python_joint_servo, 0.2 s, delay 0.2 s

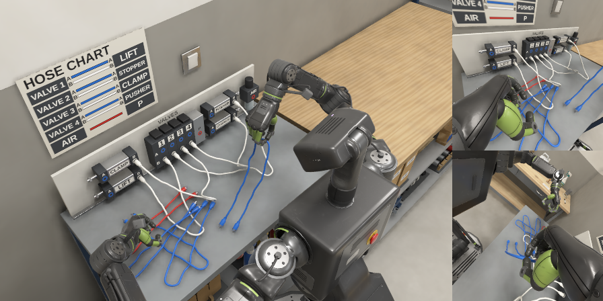R joints 89 34 -48 108 117 -93 -11, 338 -61 282, -4 1 -100, -11 99 1, 0, tips 18 35 107, 19 51 108, 7 44 68, -10 41 60, -21 40 55. L joints 108 100 -97 110 131 -64 4, 362 341 182, -17 -65 -74, -97 26 -1, 14, tips 17 -26 107, 17 -68 108, 7 -44 74, -10 -41 66, -21 -39 60. Torso joints 377. Base. Camera -284 616 1147, 55 -46 -70, -67 -74 -4
right.servo_j([1.561, 0.585, -0.835, 1.887, 2.038, -1.627, -0.195])
right.gripper.move(0.000)
right.move_thumb(0.018, 0.035, 0.107)
right.move_index(0.019, 0.051, 0.108)
right.move_middle(0.007, 0.044, 0.068)
right.move_ring(-0.010, 0.041, 0.060)
right.move_little(-0.021, 0.040, 0.055)
left.servo_j([1.881, 1.740, -1.694, 1.916, 2.288, -1.115, 0.069])
left.gripper.move(0.014)
left.move_thumb(0.017, -0.026, 0.107)
left.move_index(0.017, -0.068, 0.108)
left.move_middle(0.007, -0.044, 0.074)
left.move_ring(-0.010, -0.041, 0.066)
left.move_little(-0.021, -0.039, 0.060)
torso.move(0.377)
base.move(0.000, 0.000, 0.000)

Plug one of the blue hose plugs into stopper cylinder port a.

right.servo_j([1.361, 0.825, -0.760, 2.002, 2.063, -1.643, -0.371])
right.move_thumb(0.018, 0.039, 0.105)
right.move_index(0.020, 0.047, 0.106)
right.move_middle(0.007, 0.044, 0.067)
right.move_ring(-0.011, 0.041, 0.059)
right.move_little(-0.021, 0.040, 0.054)
left.servo_j([1.880, 1.740, -1.695, 1.913, 2.290, -1.116, 0.067])
left.gripper.move(0.015)
